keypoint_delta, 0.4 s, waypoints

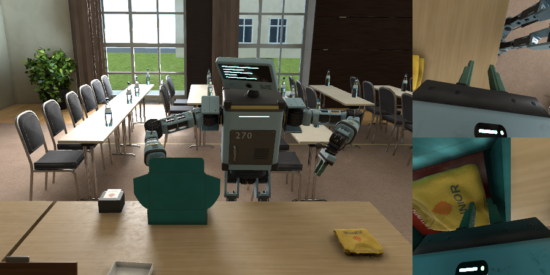R -240 888 1693, 0 100 0, -100 0 -2, 27. L 599 719 1767, -42 91 1, -1 -1 100, 33. Base. Camera 941, 0 29 96, 100 -1 0

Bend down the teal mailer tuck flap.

R503405503501500499501500500 B500500500
